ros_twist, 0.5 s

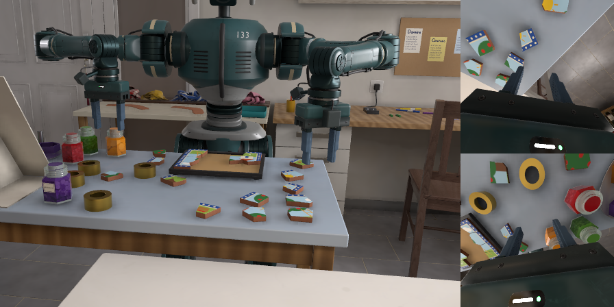R 311 -299 112, 0 0 -100, -24 -97 0, 61. L 523 239 94, -1 0 -100, -37 93 0, 53. Base. Camera 1405 65 343, -96 -3 -27, -3 100 2

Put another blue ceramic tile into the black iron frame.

right_twist: {linear: {x: 0.000, y: 0.000, z: 0.000}, angular: {x: 0.00, y: 0.00, z: 0.00}}
right_gripper: {position: 0.061}
left_twist: {linear: {x: 0.064, y: -0.075, z: -0.066}, angular: {x: 0.00, y: -0.01, z: 1.78}}
left_gripper: {position: 0.053}
cmd_vel: {linear: {x: 0.000, y: 0.000}, angular: {z: 0.000}}
